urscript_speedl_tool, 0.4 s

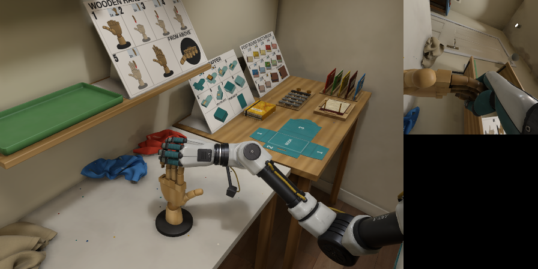R -99 531 796, -82 23 53, -57 -41 -71, 11, tips 15 35 124, 21 61 125, 4 61 125, -13 56 121, -27 58 110. Base. Camera 761, 0 50 87, 100 0 0

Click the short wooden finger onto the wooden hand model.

speedl(in_tool([0.026, 0.001, 0.000, 0.04, -0.19, -0.27]), a=5)
rq_move(255)
set_thumb([0.000, 0.000, 0.000])
set_index([0.000, 0.000, 0.000])
set_middle([0.000, 0.000, 0.000])
set_ring([0.002, 0.003, 0.001])
set_little([0.000, 0.000, 0.000])
set_base([0.000, 0.000, 0.000])
